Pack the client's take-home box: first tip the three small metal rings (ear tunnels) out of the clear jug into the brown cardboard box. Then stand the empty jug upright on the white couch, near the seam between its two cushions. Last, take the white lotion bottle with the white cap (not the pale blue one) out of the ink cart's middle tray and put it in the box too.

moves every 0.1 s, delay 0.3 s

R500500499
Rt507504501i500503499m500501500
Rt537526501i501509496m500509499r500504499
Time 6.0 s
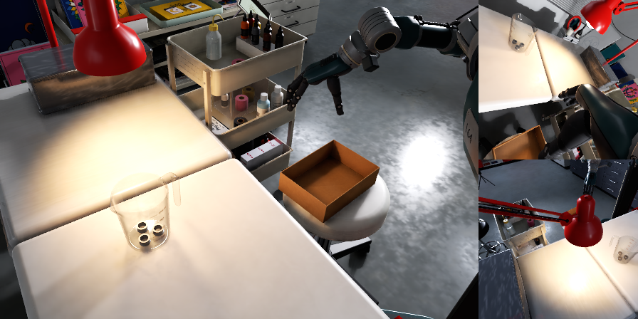C540 R548634453500600500402500518096t515488623i521606624m504606625r487607622l472604602e651598465

Rt558557487i503525486m500522495r499513495l497504497
Rt550582467i505530479m500539483r497528485l494509493
Rt510588453i505530475m500535479r496531480l490516486
Rt486562464i503516485m501522484r496521484l491516485
Rt480532481i501505495m501509491l494508492
Rt490509495i500497502m500502498r499502498l497503497
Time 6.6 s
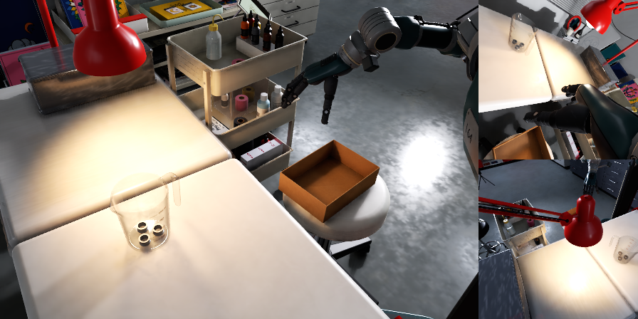C540 R548634453500600500402500518074t574540612i524627613m504630620r486621616l470606601e651598465

Rt496502499i498480512m500489508r500496504l499500499
Rt502498501i497458512m500464517r502477513l501491505
Rt504495503i497449502m500444511r503453512l505471510
Rt505495502i498462493m500450498r503450503l506458503
Rm500469492r502463494l505465496
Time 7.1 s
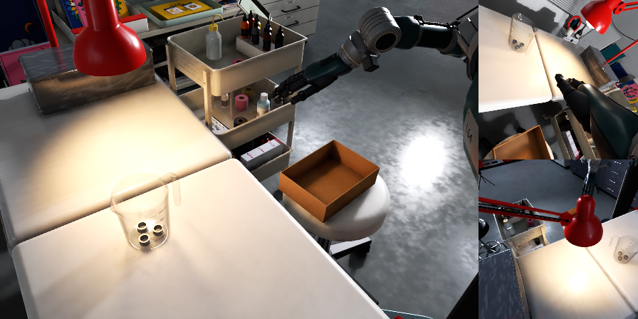C540 R548634453500600500402500518026t560601576i526634606m504650605r483641601l461619590e651598465

Rt502499500i500494496l502481494
Rt501499501m500495498r501493497
Rr500497497l501496497
R495502498498501502500r500498498e498508497
R487505496493503504500l500498498e494520493
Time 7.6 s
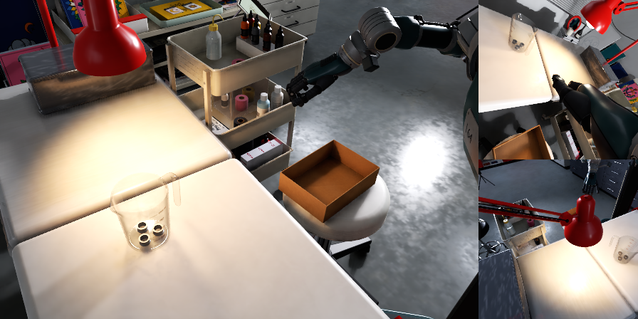C540 R548634453500600500402500518000t564596578i523581605m504586612r486581608l467573594e651598465

R478508494488505507500e491526491
R473510492485506509500
R471512491484507510500
R471512491484507510500
R471512491484507510500
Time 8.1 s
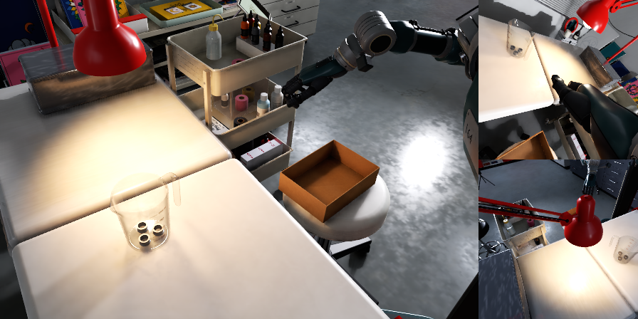C540 R543635451495599491402497521000t565595579i523580605m504584611r487578606l468569591e649604464

R472513490484507510500
R472513490484507510500
R471513490484508510500
R471513490484508510500
R471513490484507510500
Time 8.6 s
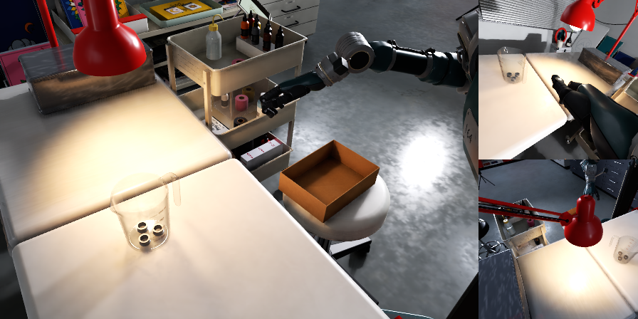C540 R528641446476591466407489534000t565595579i523580605m504584611r487578606l468569591e643616459

R472513490484507511500
R472514491484507511500
R472514490483507510500
R471514490484507510500
R471514489484508510500
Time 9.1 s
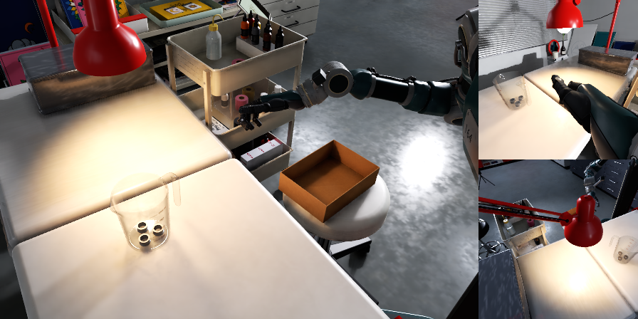C540 R512647441457573447414485549000t565595579i523580605m504584611r487578606l468569591e636629449

R471514489484508510500
R472514489484507510500
R471514489484507510500e478510489
R471514489484507510500e476510488
R471514489484507509500e472516471
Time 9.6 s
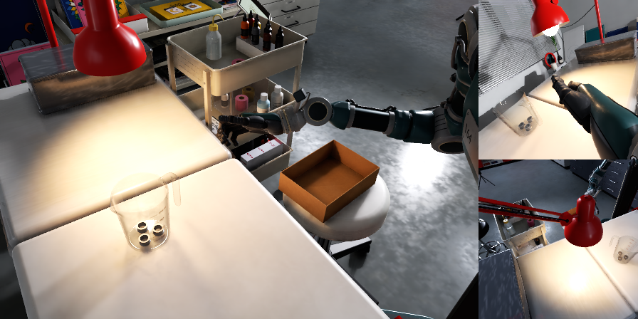C540 R496654436439546436424487564000t565595579i523580605m504584611r487578606l468569591e626639438

R472514490484507509500e468520452
R474513489485507509500
R478510490488506508500
R483508492491505506500
R490504496494503504500
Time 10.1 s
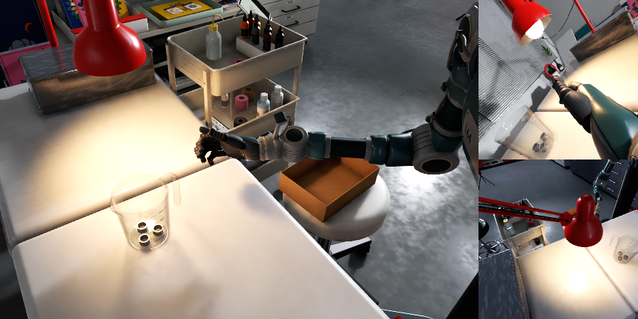C540 R481660431426517435434495575000t565595579i523580605m504584611r487578606l468569591e613647426

R496502498
hold
R501499499
hold
R499499497
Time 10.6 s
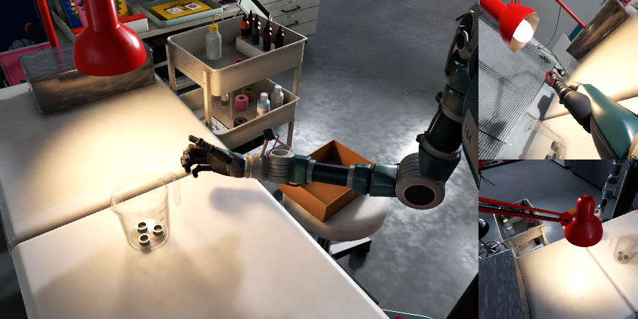C540 R473663428421500439439500579000t565595579i523580605m504584611r487578606l468569591e600650407

R492501490
R485502482500501500500
R481502477e484499490
R480502476e485498495
R481502478e486498498
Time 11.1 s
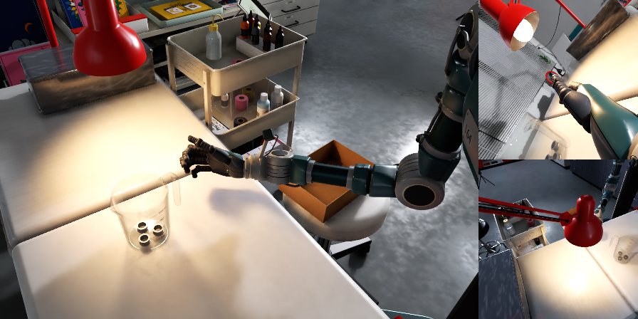C540 R472663427421500439439500579000t565595579i523580605m504584611r487578606l468569591e599650407

R482502479500501499500e486498496
R484501481e487498496
R486500482e487498496
R487500484e488498497
R489499486e489498498
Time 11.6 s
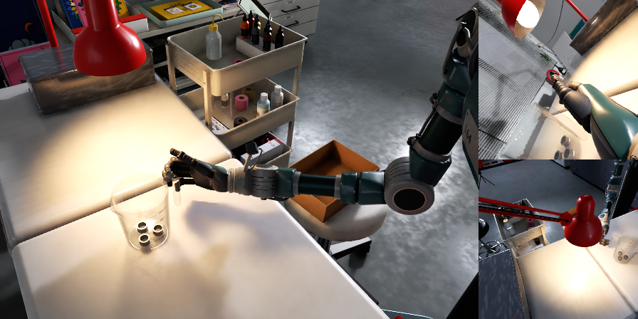C540 R462665417420500440440500580000t565595579i523580605m504584611r487578606l468569591e592649403

R494499492
hold
hold
R500499499
hold
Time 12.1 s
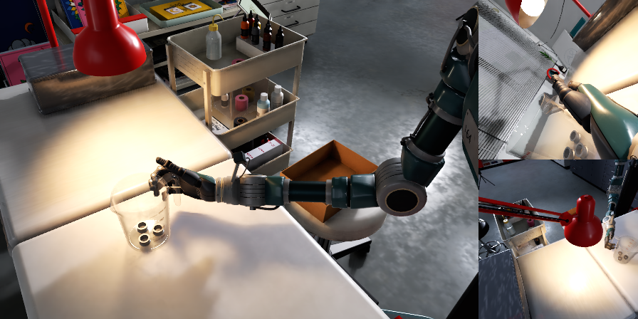C540 R456665410420501441441500580000t565595579i523580605m504584611r487578606l468569591e587648401

Ri500491496m500490495r501491495l501492496
Ri500487493m500485492r501487492l502489493
Ri500488492m500486492r501487492l502490493
Ri499489491m500488491r500488491l501492492
Ri499491491m500489490r500490490l500493492
Ri500492490m501491489r500491490l500494491
Ri500493490m501492489r500493489l501495491
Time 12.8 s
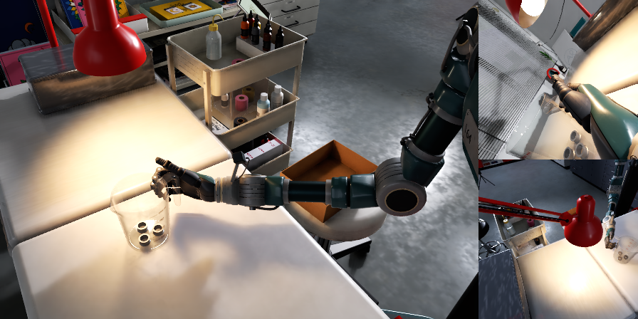C540 R456665410420501441441500580000t565595579i523568598m504571603r488566598l470559585e587648401

Ri500494490m500493489r500494489l501496491
R501500499i500494490m500493488r500494489l500500502
Ri500494489m500494488r500494488
Ri500495489m500494487r500495488
Ri500500501m500500501r501500500l500500499
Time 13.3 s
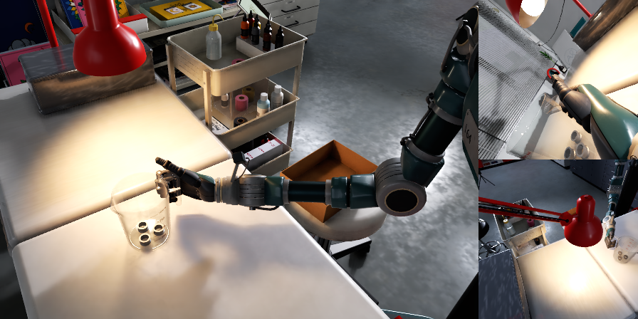C540 R456664410420500441441500580000t565595579i522555582m505556586r488552581l471549572e586648401

Ri501500500m500501500r501500500l500499499
Ri500500499m500500499r500500499l500499499
Ri500500499m500500498r499500499l500499498
Ri500500498m500500498r499500498
R501499499i500500498m500500498
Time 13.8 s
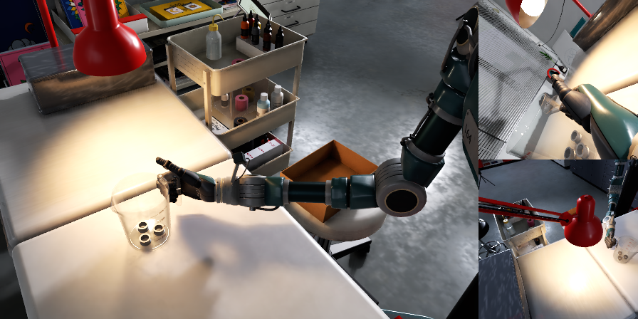C540 R456665410420500441441500580000t565595579i522550574m505550576r489547573l471550575e586648401

Rm500500497r500500498l500499499
Ri500500497m500500497r500500498
Rm500500497r500500498l500499499
Rm500500497r500500498
Ri500500497r500500498l500499499
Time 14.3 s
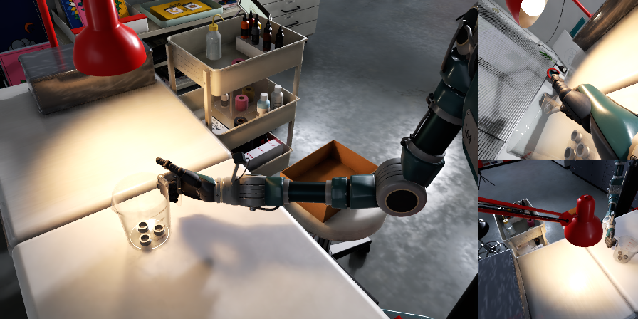C540 R456664409420500441441501580000t565595579i523550571m505550572r488547571l471549573e587648401

R505492502500500502500m500500497r500500498
R510481506499500505500r500500498l500499499e512503511
R517472511500499507500i500500497m500500497r500500498
R522469515501499507500m500500497r500500498l500499499
R528470520502499506500r500500498
R534474525504500504500l500500499
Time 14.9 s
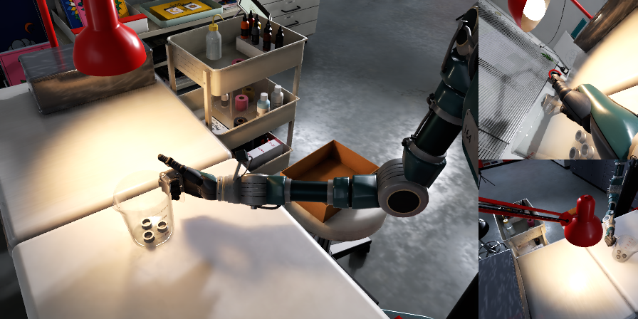C540 R457661410420497441441499581000t565595579i522550569m505550569r488547569l471547571e589649402

R539481531507500501500m500500499r500500499l500500499
R543486534510500499500i500500498m500500498r500500498
R545489536511500497500l500500499
R547490536511500496500m500500498r500500498
R547490536511500496500i500500497m500500498r500500498l500500499
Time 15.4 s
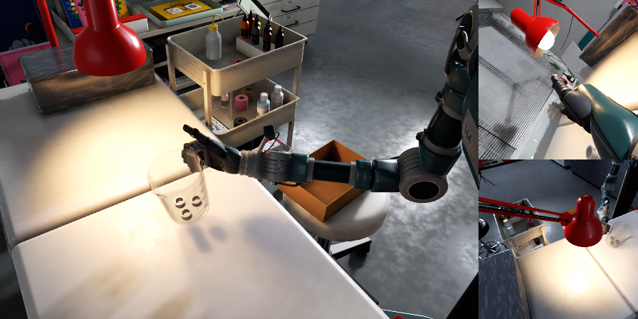C540 R472648422420495440441490580000t565595579i522549567m505550566r488547566l471547570e604649414

R547491536511500496500m500500498r500500498l500500499
R547492535512500496500m500500498r500500498
R548493535512500496500m500500497r500500498l500500499
R549495536511500496500i501500497r500500498e540476511
R548496537511500496500r500500498l500500499e536477506
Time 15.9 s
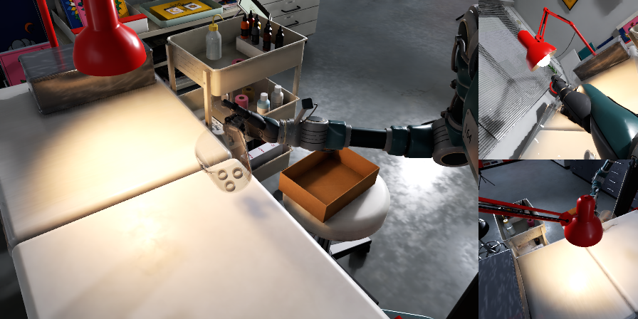C540 R495644440420512441440479577000t565595579i522548566m505549564r488547563l471547569e628641433

R548498537512500496500m500501497e532479501
R548500537512500496500r500500498l500500499e529482497
R548503537511500496500e525484494
R547504536511500496500l500500499e521486494
R547505536511500496500i500500497r500500498l500500499e517489493
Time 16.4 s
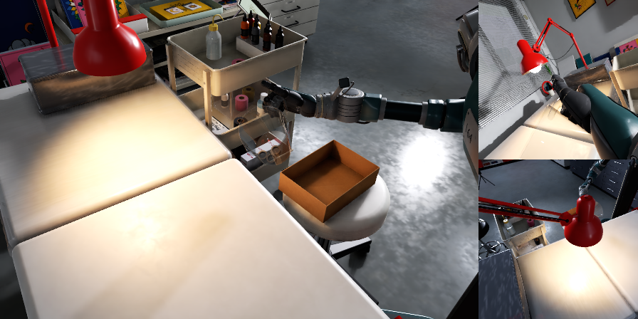C540 R520643459422530445438469572000t565595579i523547565m505548562r488547560l471547567e648629439

R546507536512500496500e514491495
R545510535512500496500l500500499e510493496
R545512534511500496500r500501498e507494498
R545514534511500495500m500501497l500500499
R545514534511501495500l500500499
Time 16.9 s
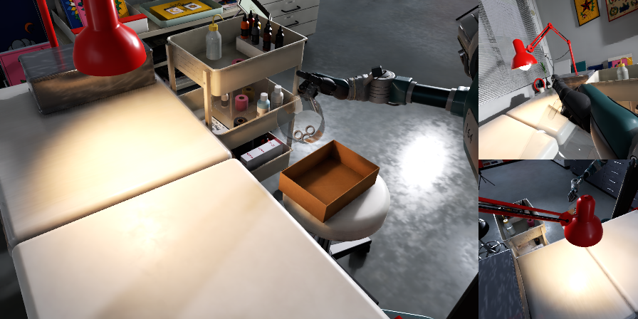C540 R544646478424546453435460565000t565595579i523547564m505548562r488546559l471547566e659622435

R543514533511501496500r500500498
R541514531510500496500m500501497l500500499
R534512527509500496500l500500499e498496510
R526508521507500497500r500501498e499495511
R516504513505500498500m500501497l500500499
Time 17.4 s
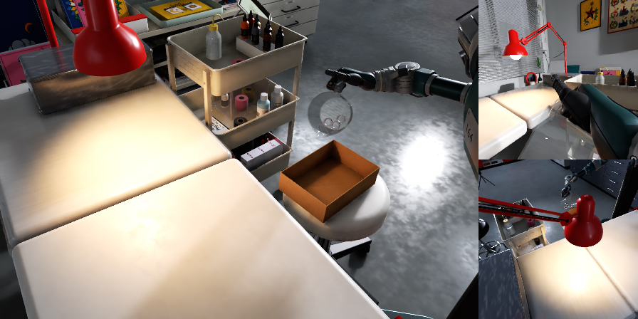C540 R567653495428559464433453557000t565595579i523547564m505548561r488546558l471547565e661620434

R507501505
Rl500500499
Rl500500499
R499500499500500499500i500500497
R499501498501500498500l500500499
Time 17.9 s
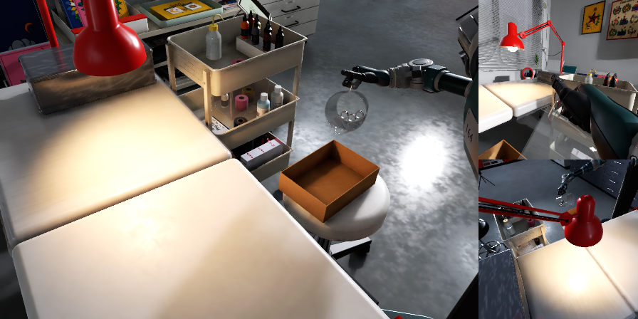C540 R579657505430565471431449552000t566595579i523547564m505548561r488545557l471547563e661619437

R497505494505500496500
R495511490510499494500l500500499
R492516486514499491500r500501498l500500499
R492518484516499489500
R491518482517499489500l500500499
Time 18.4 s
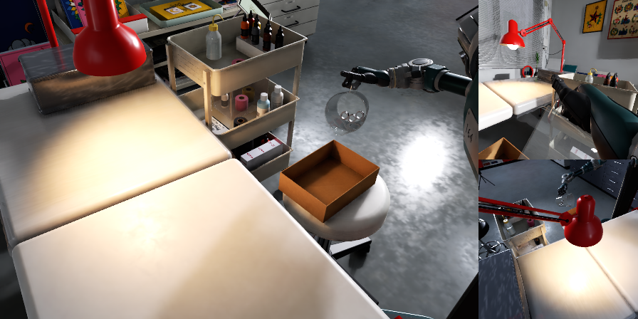C540 R579659504432568472430450551000t566595579i522546563m505548561r488545557l471547562e662619436

R492517482517499490500
R492516483516499490500m500501497l500500499e506499489
R492514484516500491500e506497491
R492511484515500491500l500500499
R493508484515500492500
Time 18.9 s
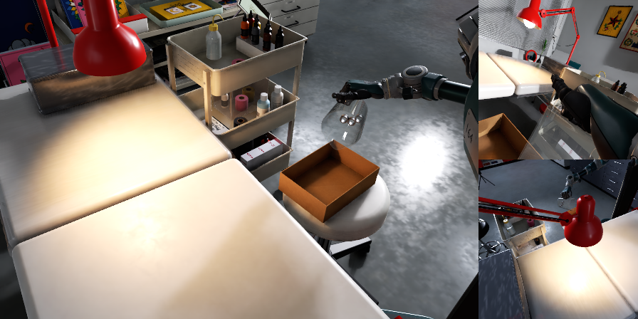C540 R576668497445583491420451536000t566595579i522546563m505548561r488545557l471547560e664620429

R493506485514500493500l500500499
R493506485514500494500
R493506486513500494500l500500499
R494506486512500494500
R494506487512499494500l500500499
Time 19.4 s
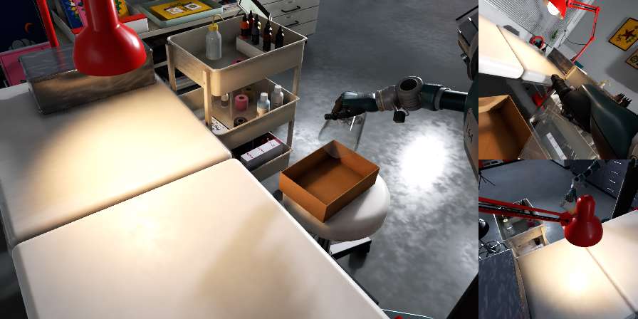C540 R573674491458590513414456524000t566595579i522546563m505548560r488545557l471547559e668618424

R494506488511499495500e501502495
R494505489510500496500l500500499e497509487
R496504491508500496500r500501498e495512484
R497502494505500497500l500500499e496507490
Re498503497
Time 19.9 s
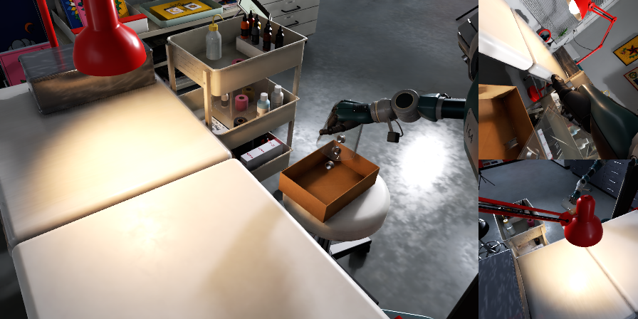C540 R570678485466589531409460514000t566595579i523546563m505548560r488545557l471547558e670616423

Ri500500497l500500499
hold
Rl500500499
hold
R500500499501500500500
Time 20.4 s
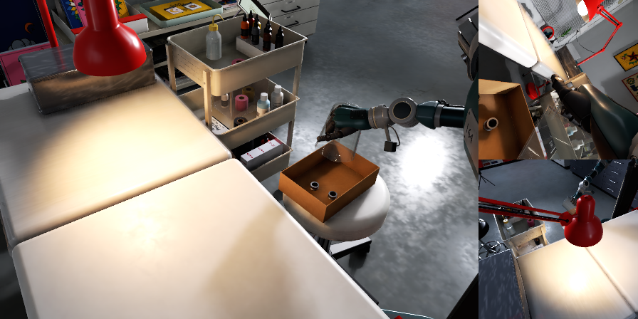C540 R569679483469587538408463512000t566595579i522546562m505548560r488545556l471547557e668619418

Rl500500499
R500498500499500500500
R502493505495500502500e500498506
R505487511490500504500l500500499e500498507
R507483516485500507500e499498510
R507480518483500508500
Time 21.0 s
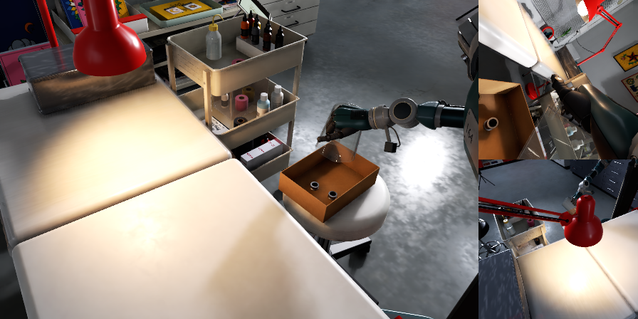C540 R569679483469587538408462512000t566595579i522546562m505547560r488545556l471547555e669619418

R507479518482500508500
R505479516482500508500l500500499
R500479512482500508500
R493481508482500508500r500501498
R487482503482499507500
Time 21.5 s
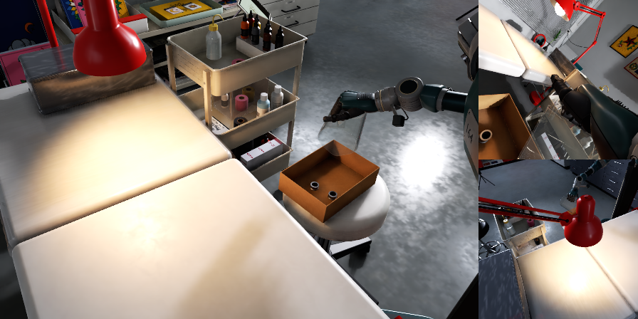C540 R572671490459590516413456522000t566595579i522546562m505547560r488545556l471547555e668617423

R481483499481499507500e492498522
R475483494481498507500l500500499e490499522
R470484490481498507500e488501521
R464485487482498506500e485504519
R460486484482498506500m500501497e483505519
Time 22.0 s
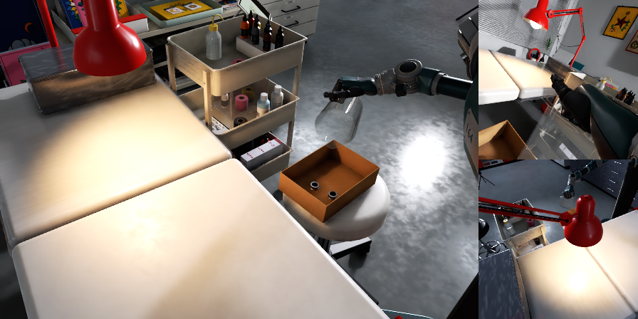C540 R568661492446583487419453536000t566595579i522546562m505547560r488545556l471546554e665617431

R456486482482498506500e480507519
R455487480481498506500e478509518
R454488479481498506500e475511516
R455489478481498507500e473513513
R455491479481498507500
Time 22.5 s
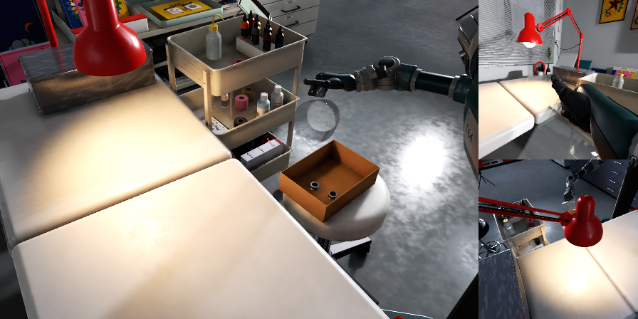C540 R550653485438568460423458548000t566595579i522546562m505547560r488545556l471546554e658618441

R455493478481498506500r500501498
R455494478481498506500
R455495478482498506500l500500499
R455497478482498506500
R455498478481498506500e460520495
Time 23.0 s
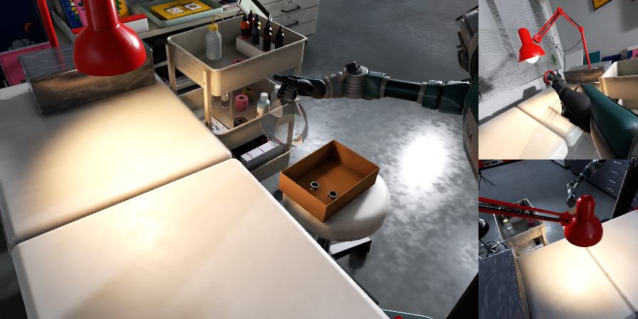C540 R526648474434542438425467558000t566595579i522546562m505547559r488545555l471546554e644625447

R456499479481498506500e458519492
R456500479481498506500e455519488
R456501478482498506500e453518484
R455503478482498506500e452516482
R456506479484498505500e451512481
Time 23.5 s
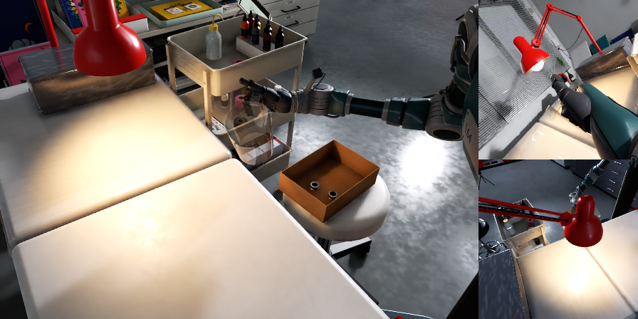C540 R503645463434512426426479563000t566595579i522546561m505547559r488545555l471546553e625636446

R459511479486499504500e452509480
R466518482491500503500e457505481
R474523485495500502500
R481524490
R486523493
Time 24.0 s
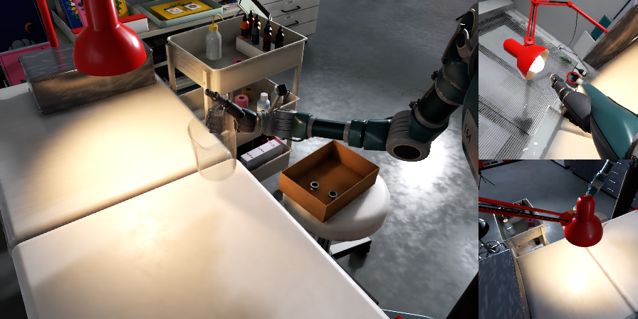C540 R481647453437483424425490565000t566595579i522546561m505547559r488545555l471546553e600643437

R492519495
R497514497
hold
R501502499500500499500i500500498
hold
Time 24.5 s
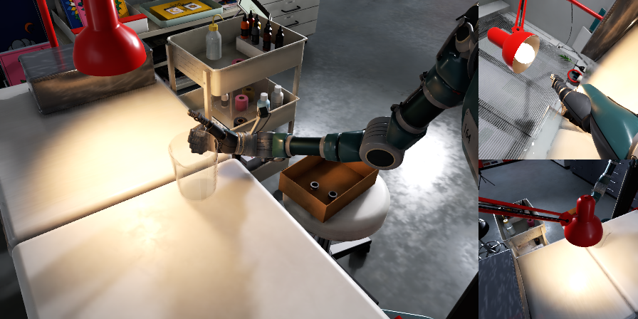C540 R471659448437479425425492565000t566595579i522546561m505547559r488545555l471546553e585643431

hold
R500499499500500500500i501500497
hold
hold
hold
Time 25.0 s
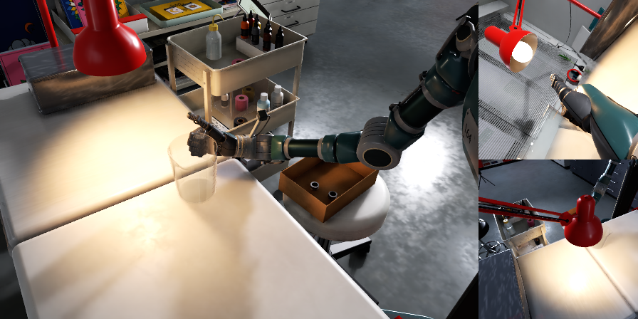C540 R471660448437478425425492565000t567595579i522546561m505547559r488545555l471546553e584643431

hold
R501499499
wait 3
Ri500500499m500500499r500500499
Ri499501513m500499515r500499514l500499510
Ri499517536m500515541r500513540l499510530
R500499499500500500500i500533540m500536549r499533548l498519534
Ri501532528
Ri501520510
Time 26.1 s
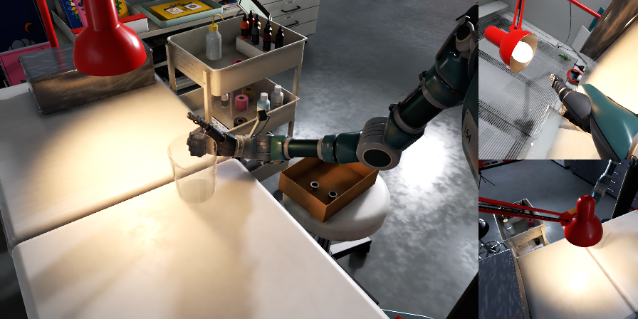C540 R471660448437478425425492565000t567595579i523545563m505546562r488543558l471545555e584643430

Ri501508503m500510502r499509502l499508503
hold
R503500502m500502500
R509502513501500500500i500501500
R515503524
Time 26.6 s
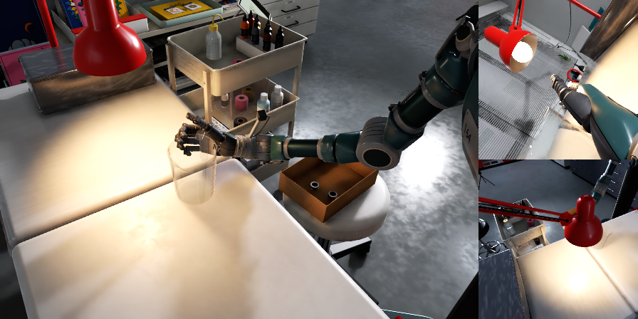C540 R470660448437478425425493565000t565595579i523578604m505582611r487576605l469565590e584643431

R518501531
R519499533
R520496536
R520493536
R518490533
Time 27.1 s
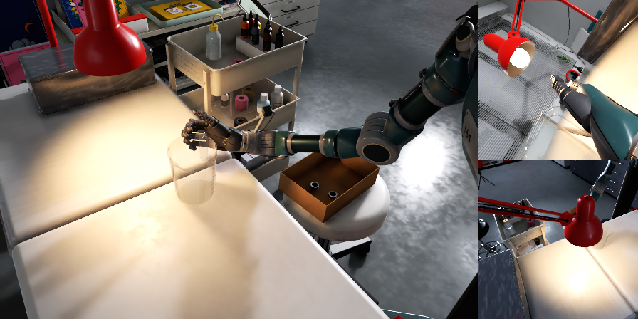C540 R475661456437478425425492565000t565595579i523580605m505584611r486578606l468568591e585641435

R514490524
R508493512
hold
R501499499
hold
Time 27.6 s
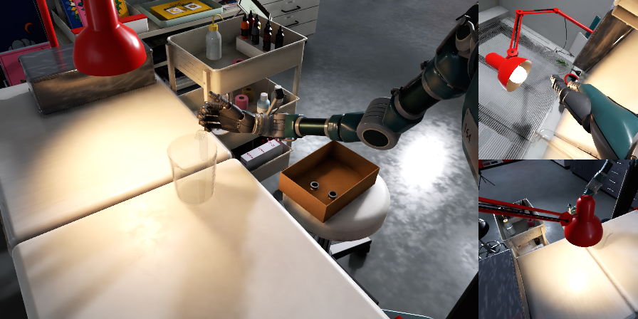C540 R484658473437478425425492565000t565595579i523580605m505584611r486578606l468568591e587638443

hold
Rt503496503i500501503
Rt512473519i500508514m500504505r500493498l500498500
Rt502441537i500517519m501511510r501480491l502490497
Rt470416542i500521514m501517512r502468476l506477486
Rt442418526i500515505m501514508r503471466l509474475
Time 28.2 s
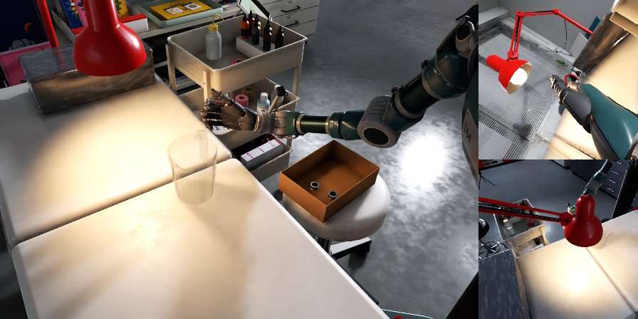C540 R485657474437478425425492565000t567593581i523581607m505584611r486578605l468568591e587637444

Rt453448509i500507500m501508504r502483472l510483476
Rt471474498m501505502l506494484
Rt489491497r501499495l502499494
Rt494501500i500497501m500498500r500499498l501499496
R503496503500498497500t497509501i500489501m500491500
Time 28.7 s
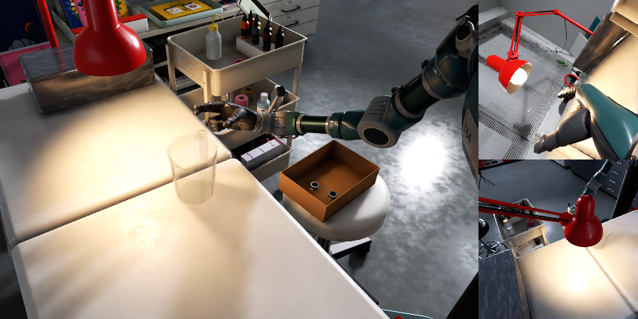C540 R485657474437478425425492565096t523493625i523606624m506603625r489541570l478540565e587637444

R507493509500496494500t499515501i500485501m500488500
R514489518499494489500i500487500m500488500
R520488524498492484500t500510500i500489500m500488500
R525484532498492479500t500511500i500488500m500488500
R528481536498493475500t500512500i500489500m500488500
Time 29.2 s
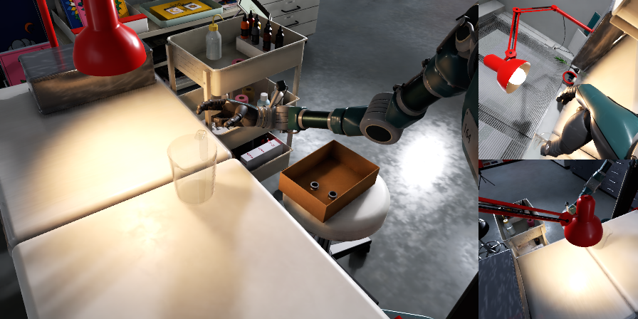C540 R486656477439481423422497563079t515500625i523593625m506595625r490540566l478539560e589637446

R531477539498496472500t500506500i500499500m500498500r500500499
R532475538498499470500t500498500i500499500m500499500r501500500
R532474538499504470500t500502500i500498500m500497500
R532473537501507470500t501509499i500494500m500494499r500500499l500501499
R532472538502511471500t500500499i500499500m500499500r499500500l500501500
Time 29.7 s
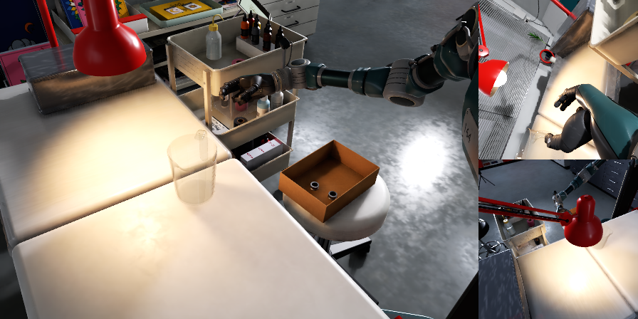C540 R500648494444501417422532554052t515514625i523580625m506582625r490540566l478539560e604623465

R532472537503514472500t500501500i500499500m500499500
R530475534504516475500i500501500r500500501e519441516
R526477529505517479500e516465506
R526479528506518481500e516484500
R528479531509522482500e516490498
